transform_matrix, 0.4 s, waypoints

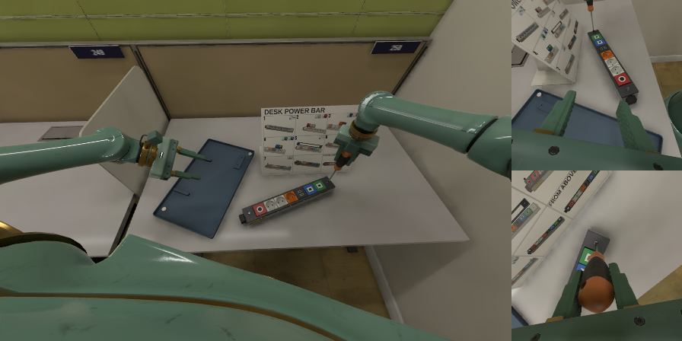R 571 -173 954, 1 -1 -100, -28 -96 0, 33. L 373 278 999, 34 -75 -57, -94 -19 -30, 55. Base. Head 16 54. Camera 115 20 1426, 56 16 -81, 27 -96 0
right matrix: 0.961 -0.276 0.008 0.571 -0.276 -0.961 -0.005 -0.173 0.009 0.003 -1.000 0.954; gripper: 0.033
left matrix: -0.111 -0.935 0.337 0.373 -0.635 -0.194 -0.748 0.278 0.765 -0.297 -0.572 0.999; gripper: 0.055
base: 0.000 0.000 0.000
head: 0.275 0.949

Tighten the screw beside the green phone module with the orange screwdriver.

right matrix: 0.359 -0.933 0.001 0.573 -0.933 -0.359 -0.001 -0.171 0.001 -0.001 -1.000 0.952; gripper: 0.023
left matrix: -0.112 -0.936 0.334 0.374 -0.634 -0.192 -0.749 0.278 0.765 -0.296 -0.572 0.999
